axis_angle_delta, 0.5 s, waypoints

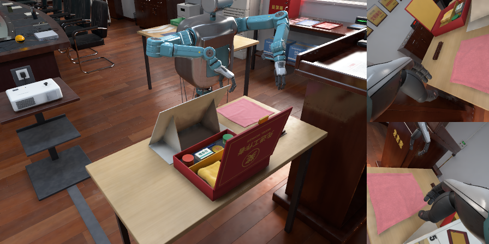R 456 -238 177, -1 0 -100, 89 45 -1, 29, tips 16 26 124, 21 69 125, 4 70 125. L 601 39 154, 5 2 -100, -80 60 -3, 34, tips 15 -21 124, 21 -70 126, 4 -70 125. Base. Camera 1433 -1270 854, -68 50 -53, 62 79 -5

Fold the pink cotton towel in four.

right position: 11.6 0.5 -9.0; rotation: 0.00 -0.02 -1.00 28.3; gripper: 2.9; thumb: 0.0 -0.2 0.0; index: 0.0 0.0 0.1; middle: 0.0 -0.1 0.0
left position: 0.8 -6.2 -10.5; rotation: -0.19 0.46 0.87 6.8; gripper: 3.0; thumb: -0.1 -0.3 0.0; index: 0.0 0.1 0.0; middle: 0.0 0.2 0.0
